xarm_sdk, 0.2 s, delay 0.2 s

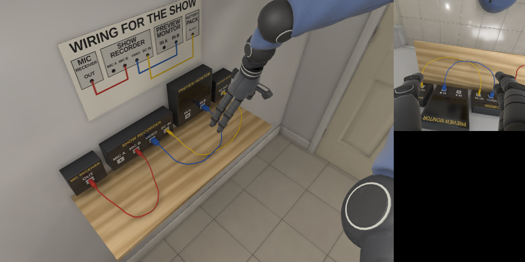R 396 -638 255, 18 -17 -97, 47 88 -7, 152, tips 0 -92 177, 15 90 178, -15 91 178. Base. Camera 351 42 850, 17 -67 -72, -97 -25 0
arm.set_servo_cartesian([395.6, -638.5, 255.5, -176.1, 13.7, 153.0])
arm.set_gripper_position(850)
arm.move_thumb(0.0, -92.4, 176.5)
arm.move_index(15.2, 89.9, 178.1)
arm.move_middle(-15.2, 90.9, 177.7)
base.move(0.0, 0.0, 0.0)

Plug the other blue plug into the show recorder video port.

arm.set_servo_cartesian([369.5, -654.5, 259.7, -175.8, 13.4, 153.0])
arm.move_thumb(0.0, -93.0, 176.4)
arm.move_index(15.2, 90.3, 177.9)
arm.move_middle(-15.2, 90.8, 177.8)
base.move(0.1, 0.1, 0.0)
